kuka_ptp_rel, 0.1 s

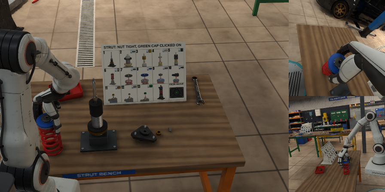R joints 1 7 132 34 45 -104, 452 97 843, -17 -6 -98, 54 83 -15, 86, tips 21 13 177, 34 123 178, 9 117 178, -14 57 94, -31 56 84. Torso joints 465. Base. Camera -550 -407 1861, 77 9 -63, 13 -99 2

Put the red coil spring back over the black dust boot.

GRIP(77.1)
SET_thumb({thumb_x 0.0, thumb_y 1.7, thumb_z 0.0})
SET_index({index_x 0.0, index_y -2.0, index_z 0.0})
SET_middle({middle_x 0.0, middle_y -2.4, middle_z 0.0})
